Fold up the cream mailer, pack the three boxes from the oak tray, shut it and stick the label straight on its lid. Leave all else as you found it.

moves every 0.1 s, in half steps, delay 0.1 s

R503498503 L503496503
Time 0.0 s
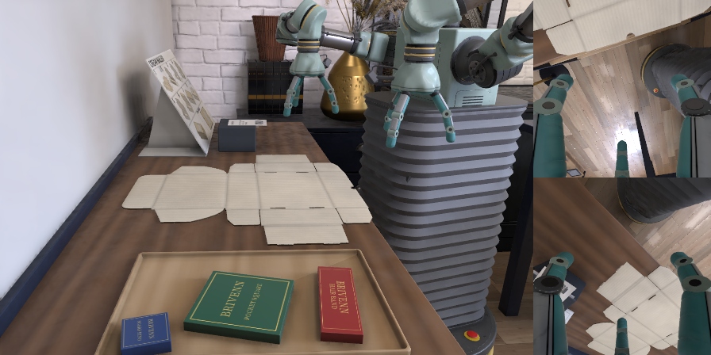C520 R527560559500600500531500405142t500418647i571541647m429541647e520510629 L576559480500600500469500595142t500582647i571459647m429459647e639474462

B500502499
B501509497
L501498502 B501518494
L502500496 B502528490
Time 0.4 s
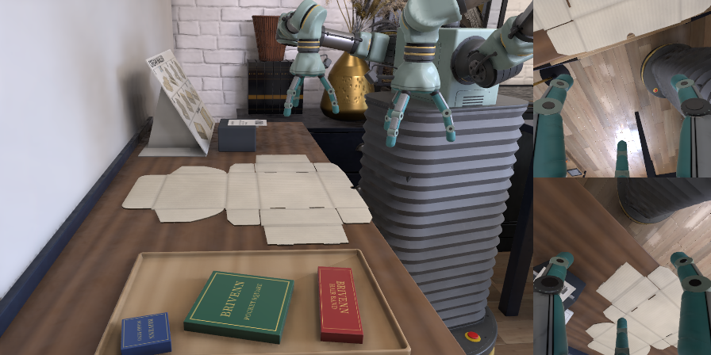C520 R527560559500600500530500405142t500418647i571541647m429541647e520510628 L575558479500600500470500595142t500582647i571459647m429459647e639474461

B502537487
B503545485
B504551482
B505557480
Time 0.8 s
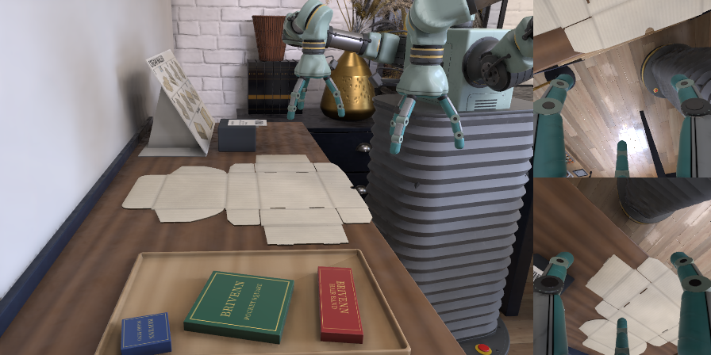C520 R530560547500600500527500404142t500418647i571541647m429541647e525510618 L575559465500600500473500596142t500582647i571459647m429459647e638474447

B505562478
R500498500 B505565478
B505566477
B506567477
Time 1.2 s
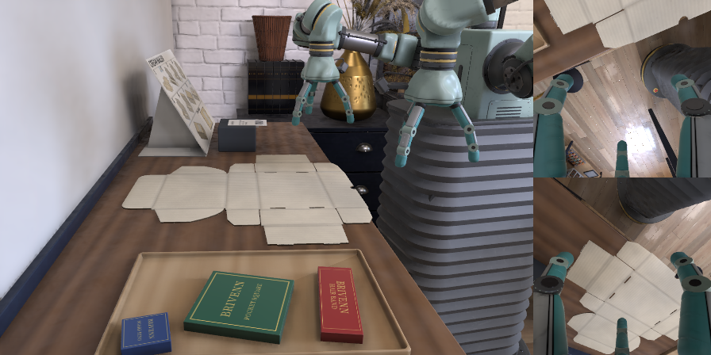C520 R533560529500600500520500402142t500418647i571541647m429541647e532510601 L573559444500600500479500598142t500582647i571459647m429459647e635474423

B506566477
B505563478
B504559479
B504554481
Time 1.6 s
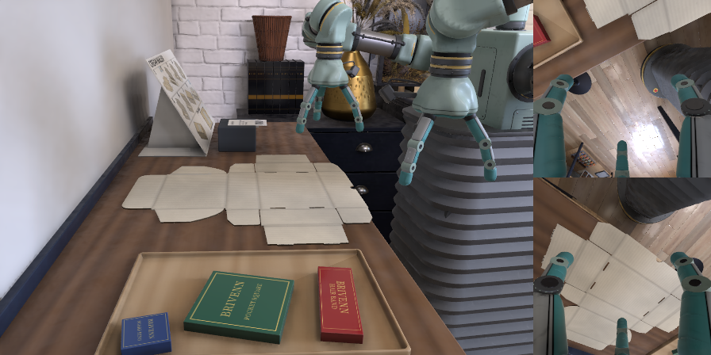C520 R535560509500600500514500401142t500418647i571541647m429541647e539510581 L569559422500600500485500599142t500582647i571459647m429459647e630474398

B504548483
B503540486
B502532489
B502523492
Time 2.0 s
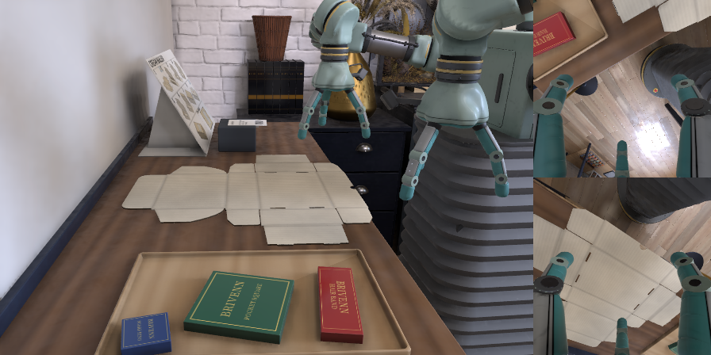C520 R536560495500600500510500400142t500418647i571541647m429541647e543510567 L566559407500600500490500599142t500582647i571459647m429459647e625474379

B501514495
hold
hold
hold
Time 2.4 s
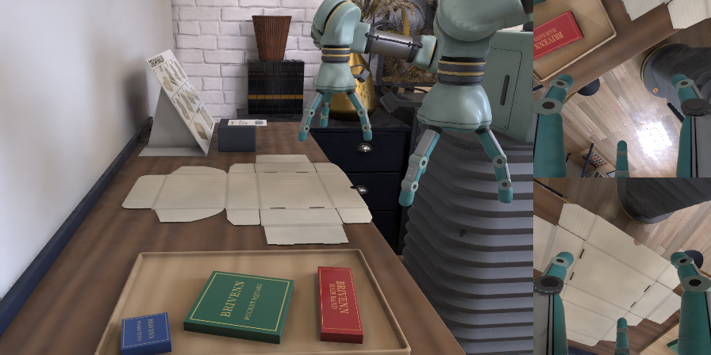C520 R536560492500600500508500400142t500418647i571541647m429541647e545510562 L565559403500600500491500600142t500582647i571459647m429459647e623474373

hold
hold
R501512538489500499500t500502500i498499500m502499500 L506498492504488502500t500497500i498501500m502501500
R500524584476502499500t500511500i491495500m509495500 L511494491505476503500t500489500i490506500m510506500
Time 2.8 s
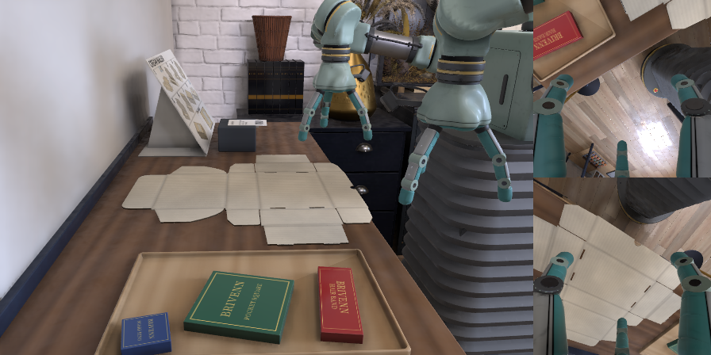C520 R536560492500600500508500400142t500418647i571541647m429541647e545510562 L565559404500600500491500600142t500582647i571459647m429459647e623474372

R499536621467502499500t500512500i490494500m510494500 L515492490509468505500t500488500i490506500m510506500
R501538626466502500500t500511500i491495500m509495500 L515490493509464505500t500490500i490506500m510506500
R500546622463502497500t500507499i491495499m509495499 L517492489512462505500t500493500i491505500m509505500
R501556617461502496500t500506500i491495500m509495500 L516496484514458504500t500494500i490506500m510505500
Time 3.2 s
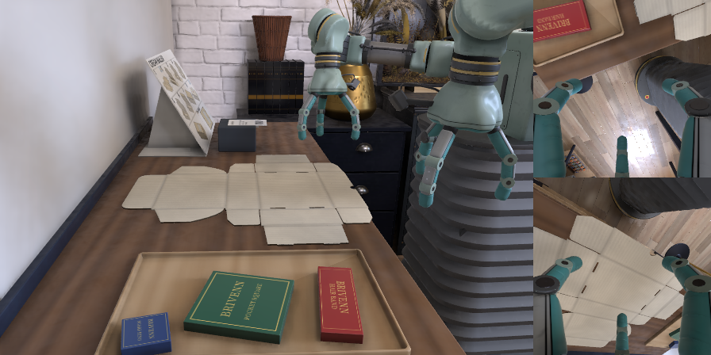C520 R535567512501598480507480402122t500431647i560535647m440535647e549522586 L567558402496600506471493596121t500569647i560466647m440466647e629477369

R498564616458502496500t500505500i491495500m509495500 L516498484517454504500t500495500i490505500m510505500
R500562612459502498500t500506500i490494500m510494500 L517498486518450503500t500494500i490505500m509506500
R499542579472502500500t500507500i490494500m510494500 L516498492521446503500t500493500i490506500m510506500
R501518538t500508500i490494500m510494500 L516498497524444501500t500492500i490506500m510506500
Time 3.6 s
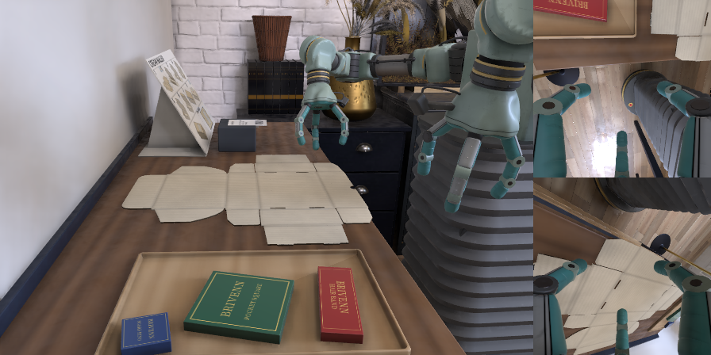C520 R534578531503590456505456410100t500438647i549528647m451528647e567538613 L570558399491598515445482582099t500562647i548472647m452472647e638484364

Rt500508500i490494500m510494500 L513500500528440500500t500492500i490506500m510506500
Rt500508500i490494500m510494500 L508500501531436497500t500492500i490506500m510506500
Rt500508500i490494500m510494500 L501500507536434496500t500492500i490506500m510506500
Rt500508500i489494500m511494500 L497496515539434494500t500492500i489506500m511506500
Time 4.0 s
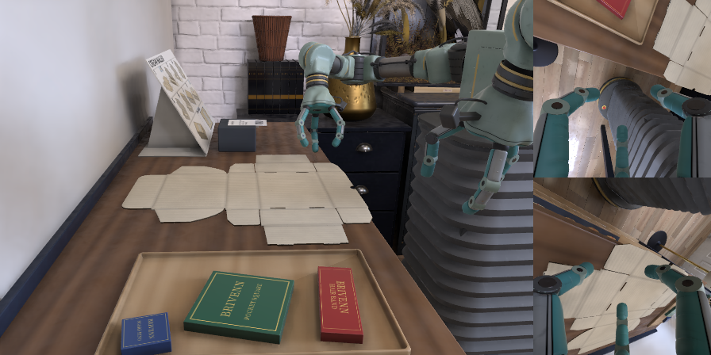C520 R534579534502589454505453412076t500448647i537521647m463521647e572540618 L571558399482595527419470551075t500552647i537479647m463479647e646494359

Rt500511500i490495500m510495500 L491494523542434491500t500489500i494503500m509505500
Rt500512500i495497500m505497500 L485490528544432487500t500488500i495503500m505503500
Rt500512500i496498500m504498500 L476488533546434483500t500488500i497502500m503502500
Rt500505500 L468486537546436480500t500494499i498501499m502501499e483550488
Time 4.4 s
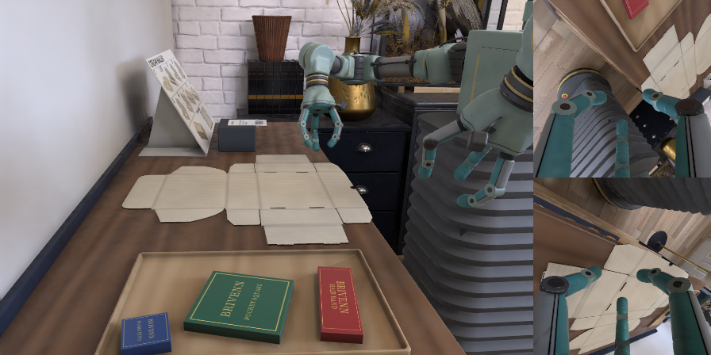C520 R534579534502589454505454412053t500461647i528516647m472516647e572540618 L568557404473586542405468505053t500539647i529483647m472484647e651505356

Rt500506498i489494496m511494496 L464484541543442477500t500493498i489507496m511506496e470550489
Rt500504500i499500500m501500500 L461484543541444474500t500496500i499501500m501500500e465516495
Rt500506499i494497498m506497498 L459488547538448468500t500495499i495503498m505503498e455466506
Rt500500501i505502502m495502502 L456490553537448464500t500500501i504498502m495497502e446428516
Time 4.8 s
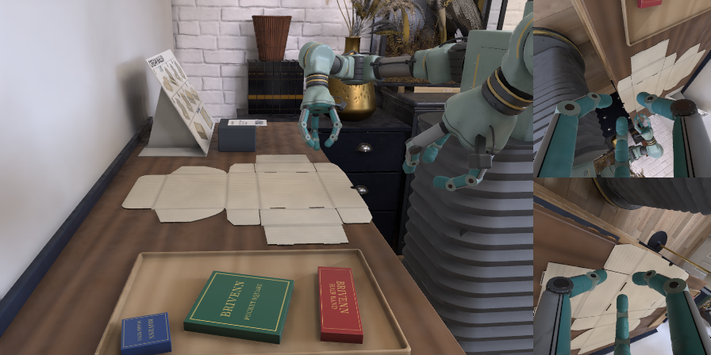C520 R534579534502589454505454412040t500468646i522513645m478513645e572540618 L561554411467578554408486463039t500532646i523487645m478487645e646512354

Rt500501500 L454498557536452459500t500499500i503498501e430418525
L453504560531454456500e418424530
Rt500501500 L453514560526456453500
Ri501501500m499501500 L458522562519458451500
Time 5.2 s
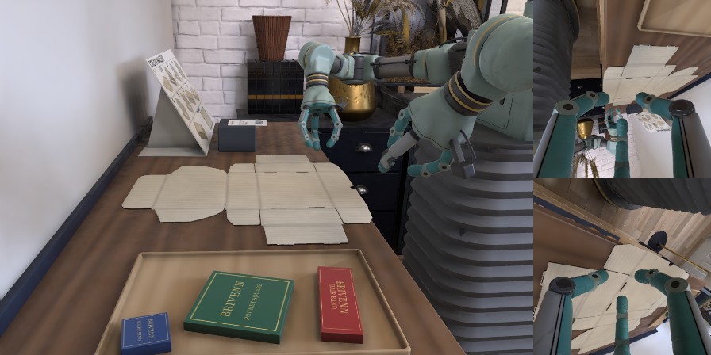C520 R534579534502589454505454412044t500469646i526514647m474514647e572540618 L552555421470574560424519438044t500531646i526485646m474485647e635499358

L463530559514460452500
L469536557509464451500
L474540553504466455500
L479542549501470457500e409478553
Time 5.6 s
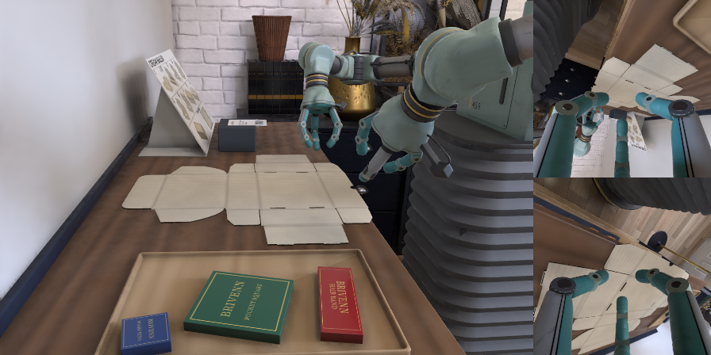C520 R534579534502589454505454412045t500470646i526515647m474515647e572540618 L545561432479577560451545425044t500530646i526485646m474485647e618488365

L483542543498472463500e417484551
L488542536495474465500e426486552
L492540530493476470500e431484555
L493538526490478472500e437488553
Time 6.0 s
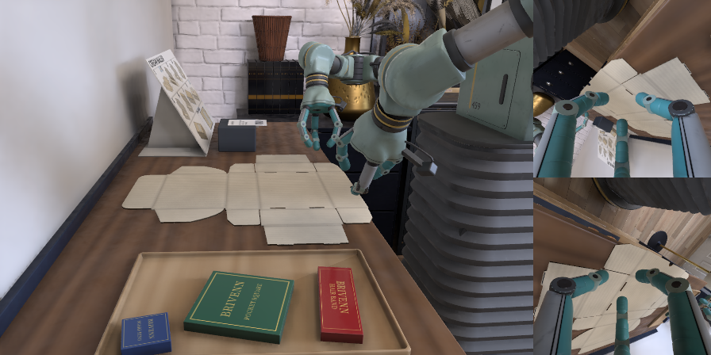C520 R534579534502589454505454412045t500470646i526515647m474515647e572540618 L541569439488582556477553418044t500530646i526485646m474485647e603484375

L495534522491478476500e444490549
L497530518490480479500e452498540
L497530515492482481500e457506533
L497528513490484482500e462512526
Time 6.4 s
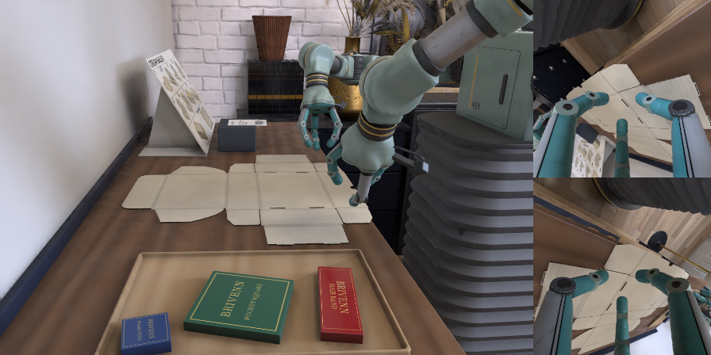C520 R534579534502589454505454412045t500470646i526515647m474515647e572540618 L540576443494586550496550414044t500530646i526485646m474485647e593481383

L499518508494488487500
L501508504
hold
L503498500
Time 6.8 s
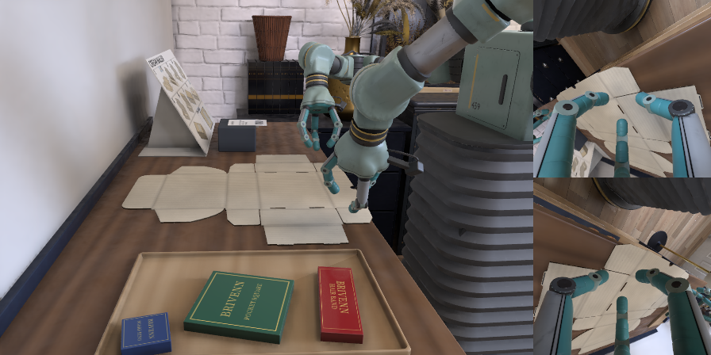C520 R534579534502589454505454412045t500470646i526515647m474515647e572540618 L540579444497588547506547412044t500530646i526485646m474485647e588483387

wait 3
L503496500
R504496499499498498500 L504494499
hold
hold
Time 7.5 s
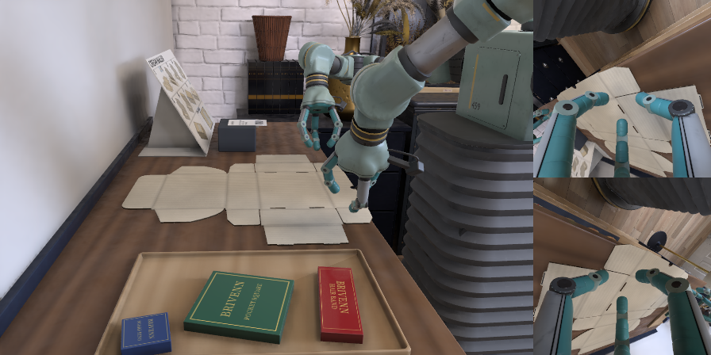C520 R534579534503588453506453412045t500470646i526515647m474515647e572540618 L540579445497588547506547412044t500530646i526485646m474485647e588483387

hold
L503460500e514496488
L503428500e529492478
L503428500e527494480
L503462500
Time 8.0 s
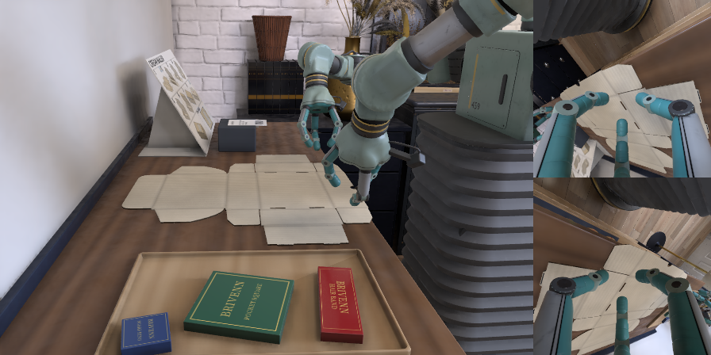C520 R534579534503588453506453412045t500470646i526515647m474515647e572540618 L540573445497588547506547412044t500530646i526485646m474485647e591481385

hold
hold
hold
hold
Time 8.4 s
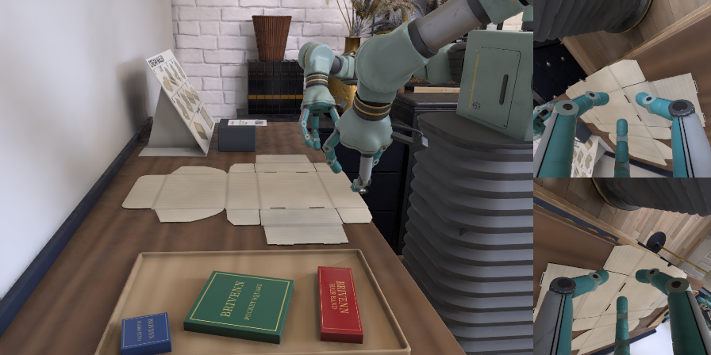C520 R534579534503588453506453412045t500470646i526515647m474515647e572540618 L540569445497588547506547412044t500530646i526485646m474485647e593481383

L503496497
L504494492
L504490486498498501500
L503484479498494501500
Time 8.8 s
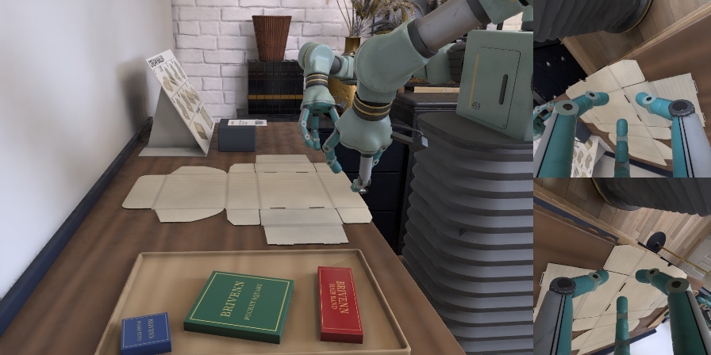C520 R535579534503588453506453412045t500470646i526515647m474515647e572540618 L540569444497588547506547412044t500530646i526485646m474485647e594481383

L505478472497492503500
L506474464498490504500
L508470457498488504500
L511468451498486504500
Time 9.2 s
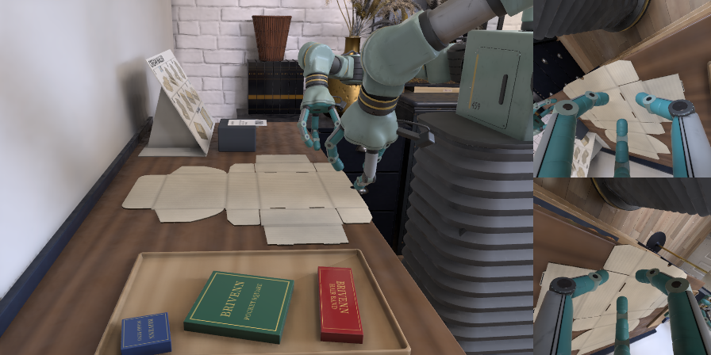C520 R534579534503588453506453412045t500470646i526515647m474515647e572540618 L540566439494589546509546412044t500530646i526485646m474485647e598479381

L515464446498486504500
L518462443500484503500e554496471
L520458439500482503500e561500467
L524460438501480504500
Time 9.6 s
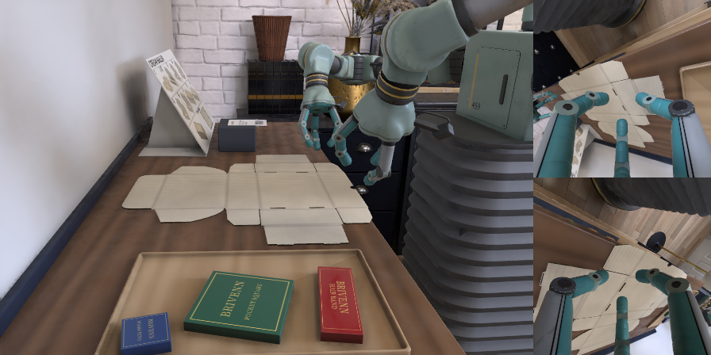C520 R534579534503588453506453412045t500470646i526515647m474515647e572540618 L542560430487589545516546413044t500530646i526485646m474485647e608477377

L527460439504480505500
L532462442505480503500
L536464444505482503500
L539468447508482504500e577524467
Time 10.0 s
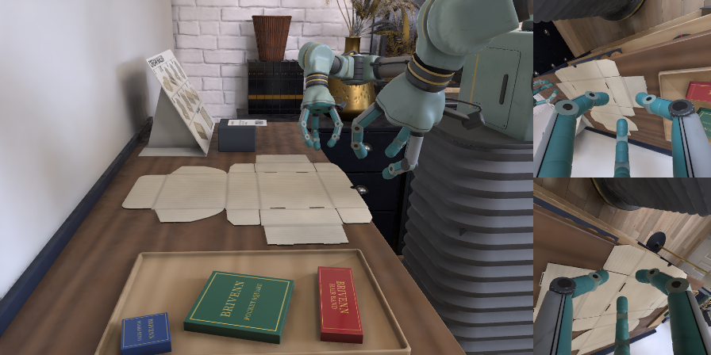C520 R535579534503588453506453412045t500470646i526515647m474515647e572540618 L547553419479587545525549416044t500530646i526485646m474485647e622478370

L541472453511482504500e577536464
L541476458513482503500e573544465
L541482465514484501500e567550468
L539488472515486503500e560560468
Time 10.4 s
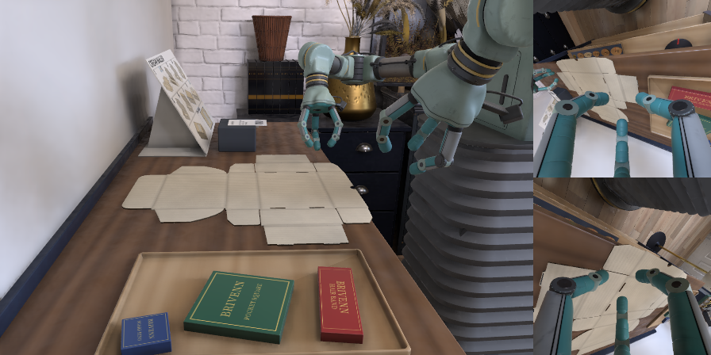C520 R535579534503588453506453412045t500470646i526515647m474515647e572540618 L554548410472584547533555423044t500530646i526485646m474485647e637484364

L536496480517488502500e554570468
L531504484517490502500e541576471
L525514489518492500500e532582473
L518522493518496500500e516588476
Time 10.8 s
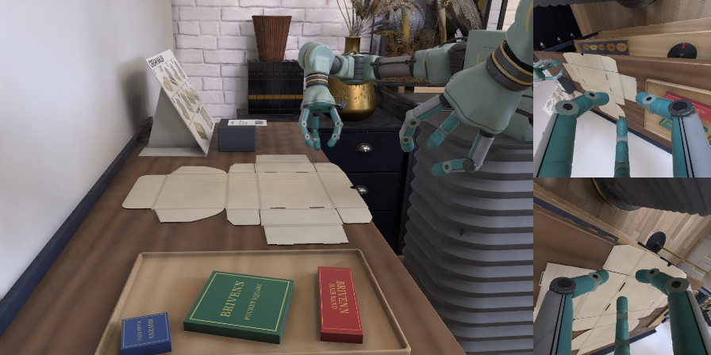C520 R535579534503588453506453412045t500470646i526515647m474515647e572540618 L560547406466578553538563432044t500530646i526485646m474485647e648496358

L508530501517498499500e502594477
L501538507514502498500e489598481
L493544516514504498500e472598485
L486546527512508498500e460594489
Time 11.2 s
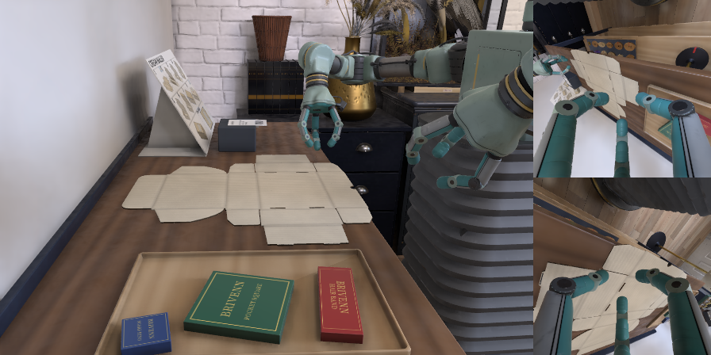C520 R535579534503588453506453412045t500470646i526515647m474515647e572540618 L561551405465572560540569440044t500530646i526485646m474485647e651512354

L480544538510512497500e448592494
L476542546507514496500e435584497
L472538554503516497500e427574503
L470534561499518498500e417556510
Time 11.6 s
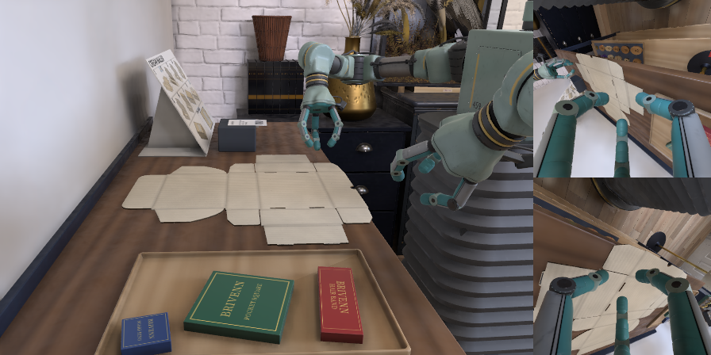C520 R534579534503588453506453412045t500470646i526515647m474515647e572540618 L558560411471567568537574443044t500530646i526485646m474485647e643528353

L469528565496522498500e414542512
L469520565493522498500e412532516
L471516566492522499500e409522522
L474512563489522499500e414508522
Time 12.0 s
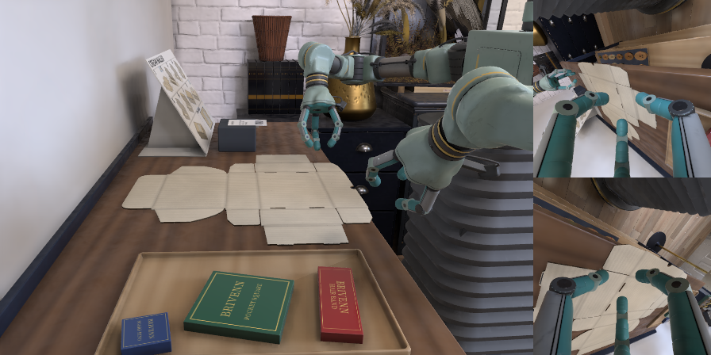C520 R534579534503588453506453412045t500470646i526515647m474515647e572540618 L552566422480568570531572438044t500530646i526485646m474485647e628536355

L476510559487520500500e417500525
L478504555483520501500e417490528
L480504551481518503500e421484530
L480500545481518503500e429478528
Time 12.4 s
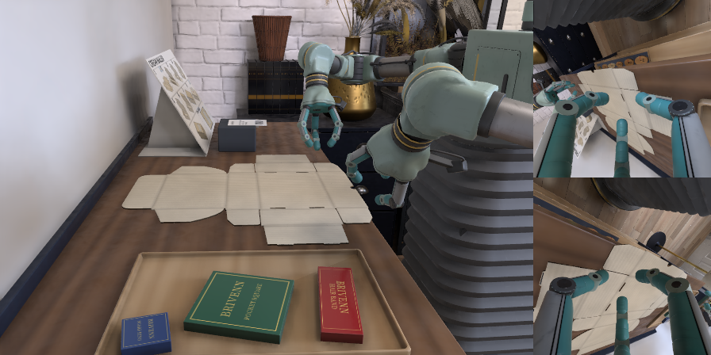C520 R534579534503588453506453412045t500470646i526515647m474515647e572540618 L547569433490574567522567429044t500530646i526485646m474485647e613537359

L482498538481516503500e435474528
L486496533483514504500e442472527
Re499500498 L486498527483512504500e450474524
L488496523484510503500e457472523
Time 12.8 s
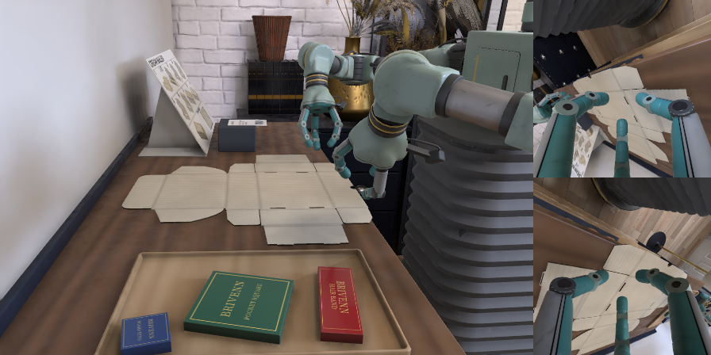C520 R534579534503588453506453412045t500470646i526515647m474515647e572541618 L543570440495581558513558420044t500530646i526485646m474485647e602532363

L490494519484508503500
L493496514487506503500
L495494509490504503500
L496496508491504502500
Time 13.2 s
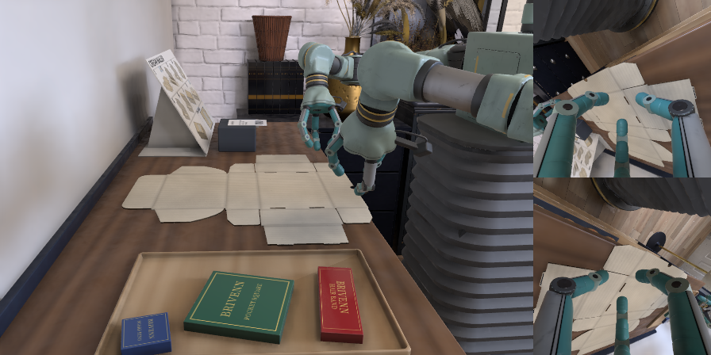C520 R535579534503588453506453412045t500470646i526515647m474515647e572541618 L541569443497586550508550414044t500530646i526485646m474485647e595528367

Le488488507
L500496503
hold
hold
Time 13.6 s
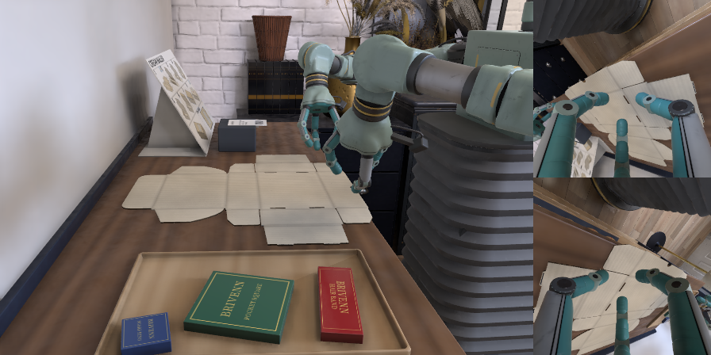C520 R534579534503588453506453412045t500470646i526515647m474515647e572540618 L540569444497588547506547412044t500530646i526485646m474485647e593525368

hold
hold
R502512496 L501532504
R502528493 L502566509
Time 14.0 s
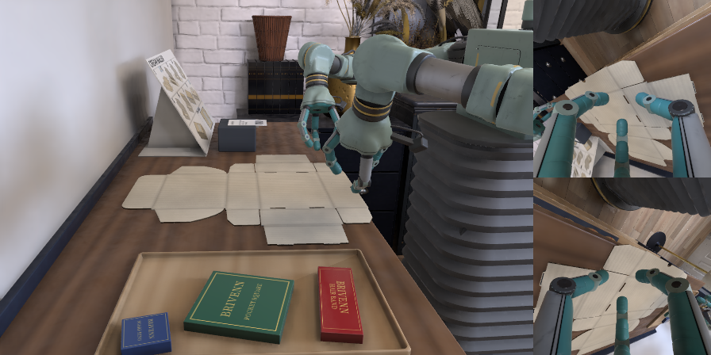C520 R534579534503588453506453412045t500470646i526515647m474515647e572540618 L540569444497588547506547412044t500530646i526485646m474485647e593526368

R504540489 L502594512
R502538490 L501590510
R504528489 L502564512
R504516486 L502532514
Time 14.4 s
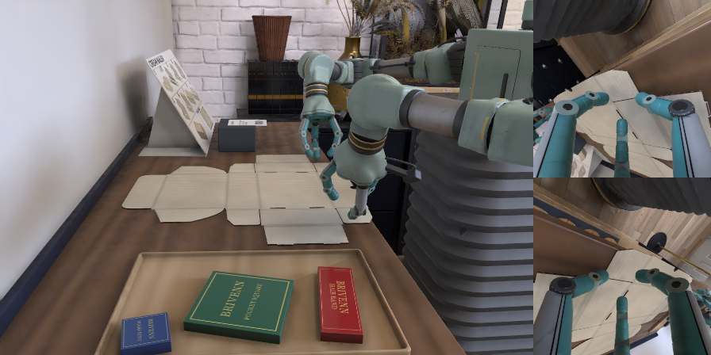C520 R535586532503588453506453412045t500470646i526515647m474515647e572543617 L540585446498588547506547412044t500530646i526485646m474485647e592532369

R504506486 L502508514
R505500488 L506500513
R520500496 L526498512
R537500500500498500500 L546500514500498500500t500499501
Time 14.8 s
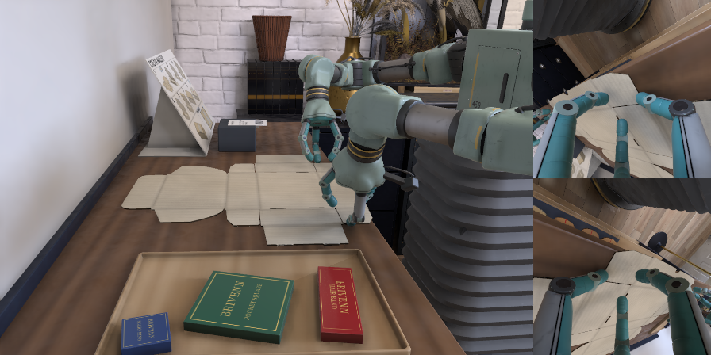C520 R535587530503588453506453412046t500469646i526515647m474515647e571545616 L540587448497588547506547412045t500531646i526485646m474485647e591535370

R543502508500496500500 L553502516
R536500509t500501501 L544500515501496502500
R520500515 L528500505
R508494516 L515494493502500499500
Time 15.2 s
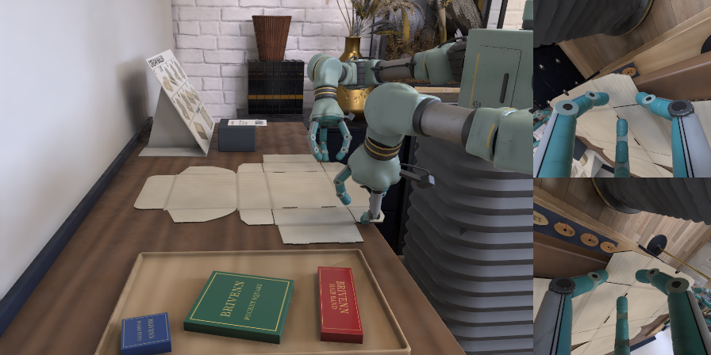C520 R541587532503589454507454411045t500469647i526515647m474515647e574544619 L547587450495589546507546412044t500531647i526485646m474485647e594535368

R504470507504500499500 L505470493493500498500
R505446493515498503500 L495448507486506499500
R519452458527488519500 L466454534477532506500e418448558
R535478429535478536500 L431480555472562513500e386446595
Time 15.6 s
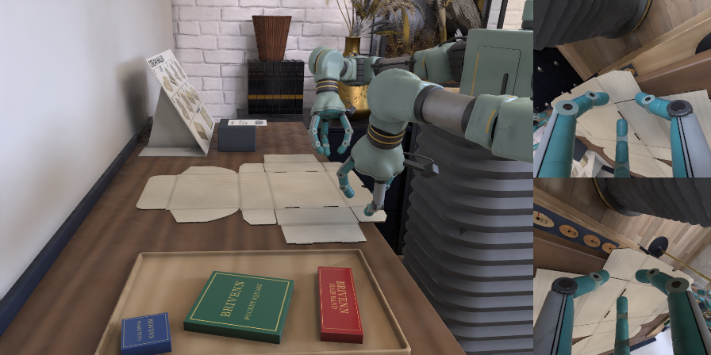C520 R542582533503591459509459409045t500470647i526515647m474515647e573542619 L548582450497591542505542409044t500530647i526485646m474485647e593532368

R546500409538470549500 L404502570469582516500
R547504406538468552500 L397508573470588517500
R550504406538468552500 L398508572469590518500
R551504405538468552500 L401508572469590518500
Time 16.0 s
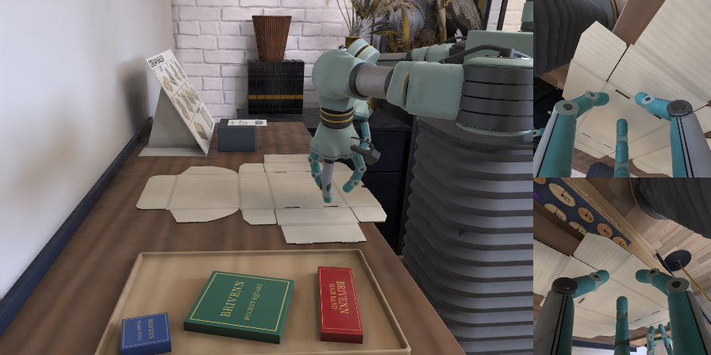C520 R548582518481596479533486407045t500470647i526515647m474515647e558535602 L531582461505597524457523413044t500530647i526485646m474485647e572523387

R551504405539468553500 L401506572469590518500
R548506411537470550500 L407508567471586519500
R532504439525480534500 L436504545480560514500
R518500469
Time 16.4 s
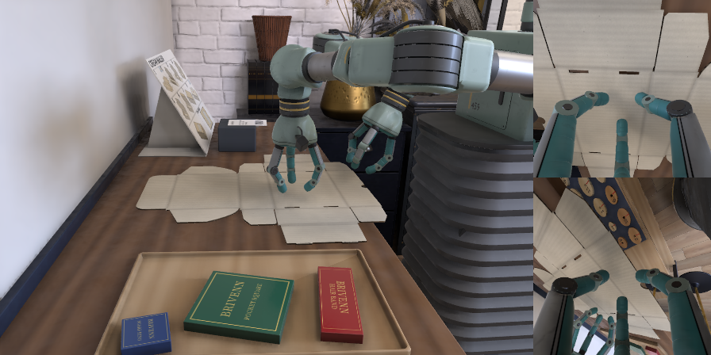C520 R556583502453588494550521416045t500470647i526515647m474515647e544522565 L513584472502600503416503446044t500530647i526485646m474485647e558516415

R506498495503498503500
hold
hold
hold
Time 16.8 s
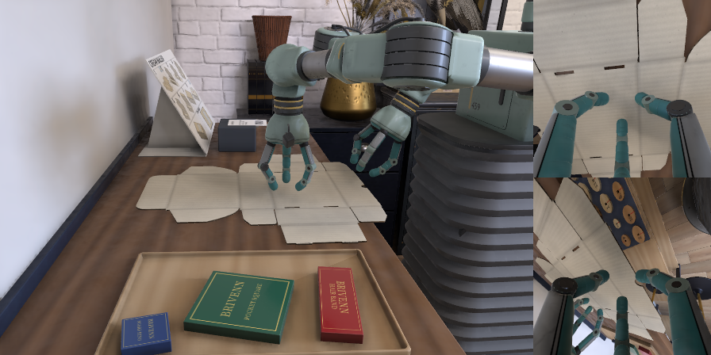C520 R557583500450586496550525417045t500470647i526515647m474515647e543519554 L511584474500600500412500452044t500530647i526485646m474485647e556514421

hold
R496516495 L500518500t500508500i507496500m494496500
R491530495 L496536498t500516500i514492500m486492500
R489536496e499526506 L496540498t500518500i515491500m485491500
R492526499 L499528498
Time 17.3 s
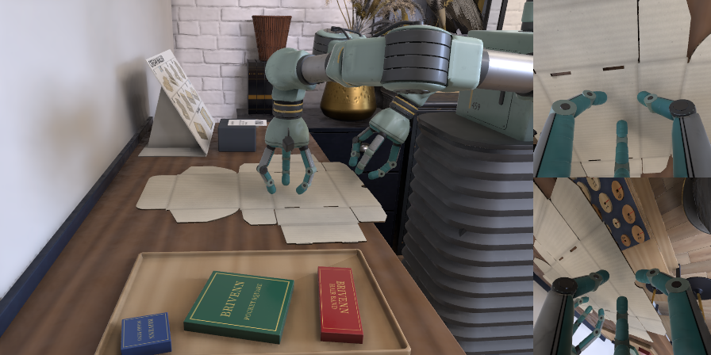C520 R556586499450587496551525417045t500470647i526515647m474515647e543521554 L510587474500600500412500452056t500537647i531482647m469482647e556517421

R497520500 L503518500
R497514500 L504518499t500503499i504498500m495498500
R486508499 Li505497500m494498500
R476500499 Li506497501m494497500
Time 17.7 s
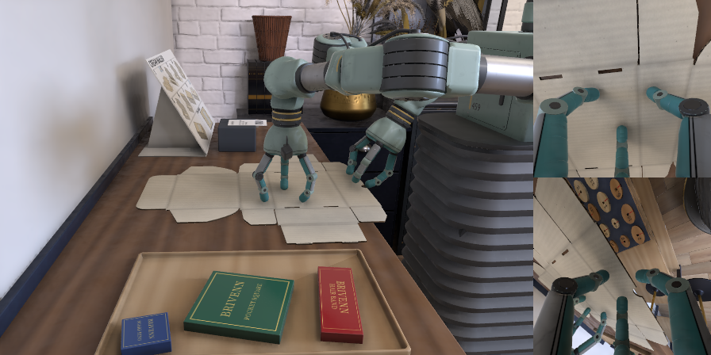C520 R555590499450586496551525417045t500470647i526515647m474515647e543523554 L510590474499600501412500452075t500548647i539478646m462478646e556519421

R475488498 Lt500502500i506496502m493497501
R480478498 Li507496502m493496501
R482466497 Li508495503m492496502
R480458498500500500500i497498499 Lt500502501m491496502
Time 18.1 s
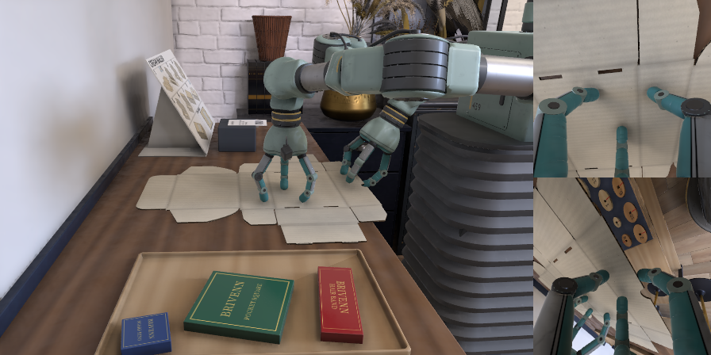C520 R551589499450587496551525417047t500470647i529517647m474515647e543523557 L510590474500600500412500452076t500548646i539478645m461477645e556519421

R473452499500500497500i494497499 Lt500502501i509495503
R466448497499500493500i491495498 L504518499t500500501i510494502m491496501
R461450496499500490500i488494497 Lt500499500i511494502
R452454496498500491500i486493497
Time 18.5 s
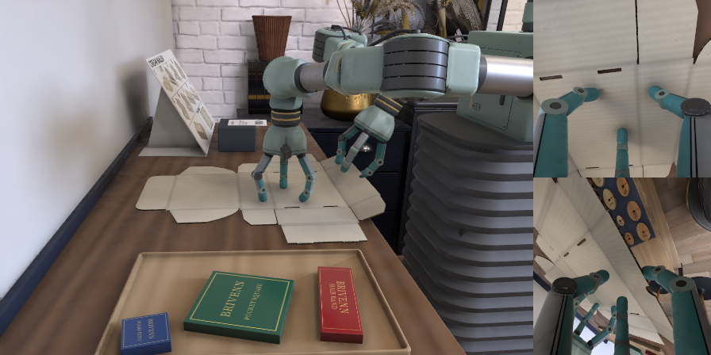C520 R547582499452588496551524418051t500470647i534519648m474515647e543519561 L510590474500600501412501452080t500550647i539477646m456475647e555519421

R445464496494500492500i485493496 Lt500498499i512493501m496497500
R441472498487498497500i485493496 Lt500499500i513493502m496497501
R438484497483496498500i485493496 Li513493501
R436492499481496503500 Li514492501
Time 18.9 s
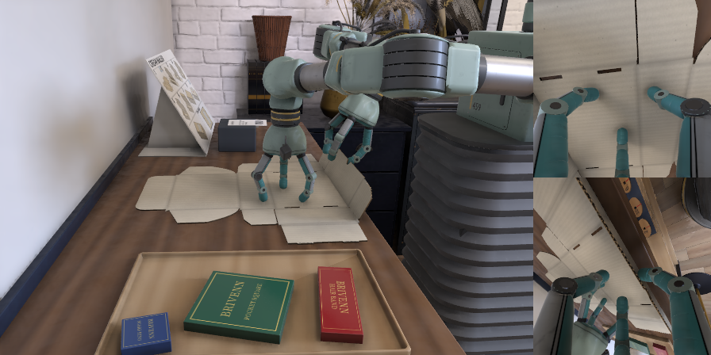C520 R539575498457590493553519417046t500470647i529516647m474515647e545517569 L509590474500600501412501452080t500548646i539477646m456475647e555519422

R438504500481496505500 Li514492501m496498501
R445512499482498513500 Li515492501m496498501
R452520499484498516500
R459524498486498517500 Li516491501
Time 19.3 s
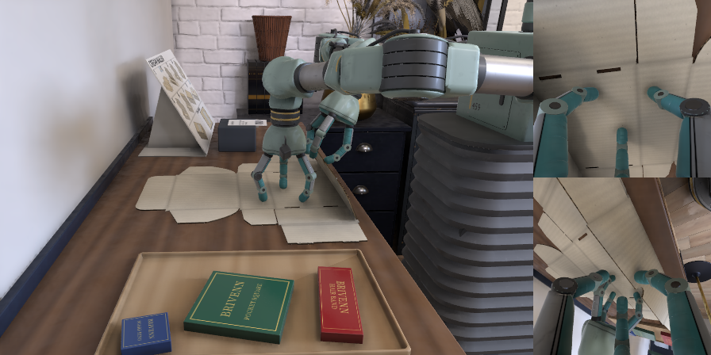C520 R528576497456588482555511417043t500470647i524514646m474515647e546523577 L509590474500600501412501452080t500549647i540477646m457475647e555519422

R470526499491500518500i496498499e507532518 Lm496498501e500514497
R477522498494500518500e503524510
R485518497497502515500i499499501e500512500 Li514491500m498497500
Ri502500503e500512500
